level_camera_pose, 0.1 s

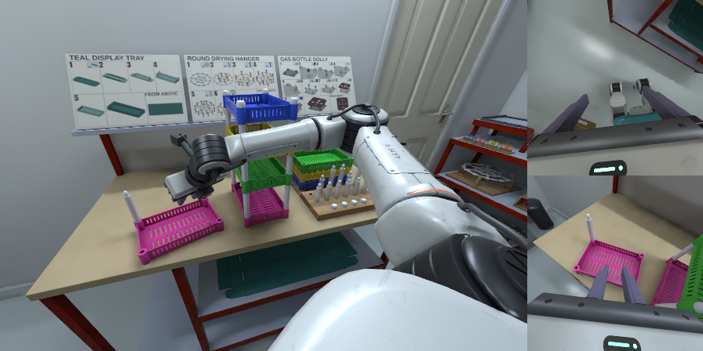R -221 333 451, -48 73 49, 71 0 71, 30. L -238 297 -47, 0 100 0, 63 0 77, 128. Base. Head -51 30. Camera 529, 0 50 87, 100 0 0
R445583363452573549571500571030 L441574238500600500563500577128 B500500500 E500500

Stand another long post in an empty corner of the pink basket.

R458585362454574549573501568030
